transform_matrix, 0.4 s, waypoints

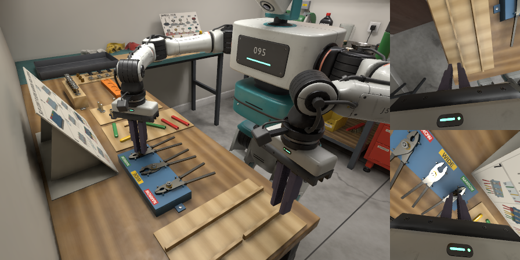R 537 -110 57, 1 0 -100, 64 -77 1, 13. L 402 327 113, 0 0 -100, -13 -99 0, 15. Base. Camera 763 508 521, -50 -69 -53, -81 58 1
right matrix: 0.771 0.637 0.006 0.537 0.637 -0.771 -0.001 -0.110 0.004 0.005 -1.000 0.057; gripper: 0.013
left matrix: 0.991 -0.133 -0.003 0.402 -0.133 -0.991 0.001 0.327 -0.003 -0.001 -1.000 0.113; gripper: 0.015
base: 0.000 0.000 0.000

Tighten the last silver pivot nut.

right matrix: 0.986 -0.168 0.000 0.537 -0.168 -0.986 0.004 -0.110 -0.001 -0.004 -1.000 0.056; gripper: 0.000
left matrix: 0.991 -0.133 -0.002 0.401 -0.133 -0.991 0.001 0.327 -0.003 0.000 -1.000 0.113
